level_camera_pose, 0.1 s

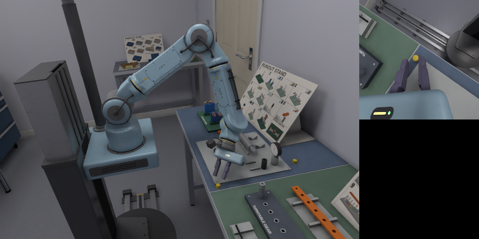R 87 569 653, -41 71 -58, -82 0 57, 22. Base. Camera 611, -4 46 89, 100 8 0
R522642413459571442418500557022 B500500500

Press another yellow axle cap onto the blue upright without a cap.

R522643413460571442418500557022
